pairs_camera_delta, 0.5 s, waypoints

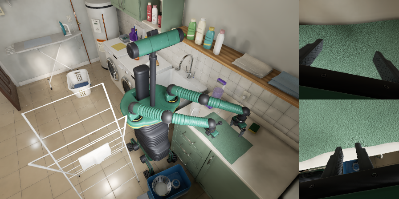R 518 301 1371, 32 50 81, 55 59 -59, 28. L 754 267 1428, 13 68 73, 26 68 -68, 110. Base. Camera 2173, -1 -70 -72

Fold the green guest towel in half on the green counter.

R: position x=+1 y=+1 z=+1 rotation rx=+0.2 ry=+0.1 rz=-0.1 | L: position x=-2 y=-51 z=+47 rotation rx=-2.5 ry=-17.5 rz=-8.9 | base forward=+0 left=+0 turn_left=+0.0
